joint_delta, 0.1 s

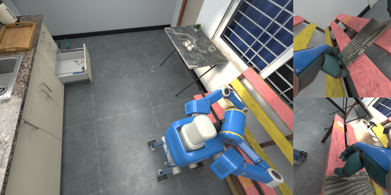R joints 72 50 -91 127 44 -43 45, 402 13 366, -1 0 -100, 44 90 0, 36, tips 15 21 124, 21 72 125, 4 72 125. L joints 88 40 -106 71 -33 40 109, 618 38 376, 1 0 -100, -5 100 0, 30, tips 15 -24 125, 21 -70 126, 4 -69 125. Torso joints 298. Base. Camera -544 -148 1683, 20 50 -84, 96 -28 6

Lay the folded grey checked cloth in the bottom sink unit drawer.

R474508539541447410606500t500500500i500500500m500499500 L510499500504501507506501t500501499i500499500m500500500
